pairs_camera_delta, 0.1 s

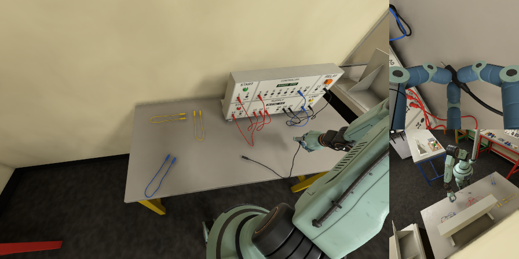R 569 61 795, -1 10 100, -64 77 -8, 10, tips 0 -12 132, 13 5 132, -11 6 133. Base. Head -9 54. Camera 762, 0 -58 -81

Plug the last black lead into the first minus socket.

position x=+7 y=-51 z=+43 rotation rx=+7.5 ry=-6.2 rz=-10.3 grip=-10 thumb thumb_x=+0 thumb_y=+0 thumb_z=+0 index index_x=-8 index_y=-2 index_z=-6 middle middle_x=+9 middle_y=-1 middle_z=-5 | head pan=+0.2 tilt=+0.0
